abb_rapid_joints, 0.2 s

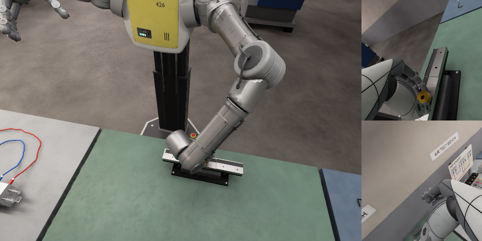R joints 103 68 -53 121 -109 92 -31, 561 -102 1511, 58 62 -53, 65 -74 -17, 104, tips 9 -10 133, 25 112 135, 7 113 135, -11 113 131. L joints 86 49 -123 83 -75 78 -1, 511 330 962, 0 0 -100, 73 -68 0, 21, tips 16 -32 134, 25 -69 136, 6 -70 135, -12 -65 132. Torso joints 891. Camera 911 333 1727, -60 -16 -79, -27 96 2
T_ROB_R: MoveAbsJ [103.4,68.5,-52.6,120.9,-109.0,91.7,-30.8], vmax, fine, tool0;
T_ROB_R: g_MoveTo 103.7;
T_ROB_R: Set_thumb [8.8,-9.9,133.1];
T_ROB_R: Set_index [24.9,112.2,134.9];
T_ROB_R: Set_middle [6.5,112.7,135.4];
T_ROB_R: Set_ring [-11.4,113.1,131.4];
T_ROB_L: MoveAbsJ [85.5,49.3,-123.1,83.2,-75.0,78.4,-0.9], vmax, fine, tool0;
T_ROB_L: g_MoveTo 21.3;
T_ROB_L: Set_thumb [15.5,-31.9,133.7];
T_ROB_L: Set_index [24.8,-69.1,135.5];
T_ROB_L: Set_middle [5.9,-69.7,134.6];
T_ROB_L: Set_ring [-11.6,-64.7,131.6];
Set_torso [891.3];

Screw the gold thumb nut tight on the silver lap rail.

T_ROB_R: MoveAbsJ [103.4,68.5,-52.6,121.0,-109.0,91.7,-30.8], vmax, fine, tool0;
T_ROB_L: MoveAbsJ [85.6,49.3,-123.1,83.4,-75.3,78.3,-1.1], vmax, fine, tool0;
T_ROB_L: g_MoveTo 7.3;
T_ROB_L: Set_thumb [15.5,-36.9,132.2];
T_ROB_L: Set_index [24.3,-66.1,134.5];
T_ROB_L: Set_middle [5.9,-68.7,134.1];
